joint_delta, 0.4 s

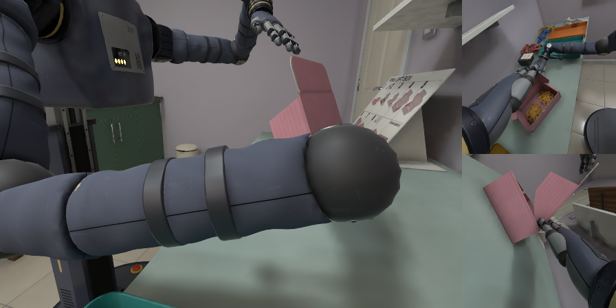R joints 30 25 -15 79 95 -70 -94, 604 -139 847, 44 48 -76, -9 87 49, 31, tips 56 104 75, 27 145 95, 4 153 102, -18 145 98, -40 124 85. L joints 89 52 -68 123 99 -66 26, 415 72 1070, -17 -20 -96, -63 78 -5, 30, tips 56 -104 74, 27 -144 97, 5 -153 102, -18 -144 98, -40 -121 88. Torso joints 647. Base. Camera 496 -507 1011, -22 94 -27, 97 24 1

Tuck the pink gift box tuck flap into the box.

R500500500501500500500499t500500500i500500501m500500500r500500500l500501499 L402522498512389666429499t500500500i501500500r500500500l500498497 B500500500
